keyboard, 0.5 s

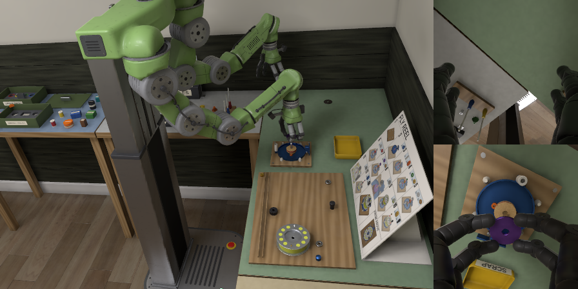R 186 955 1336, 0 100 0, -25 0 97, 21, tips 19 -19 130, 18 17 130, -18 16 130, -18 -17 130. L 146 862 1669, 0 100 0, 54 0 -84, 126, tips 18 74 147, 18 -74 147, -18 -74 147, -18 74 147. Base. Camera 1041, -7 58 81, 99 12 0

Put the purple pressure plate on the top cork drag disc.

R> a1 f20 s2 x15
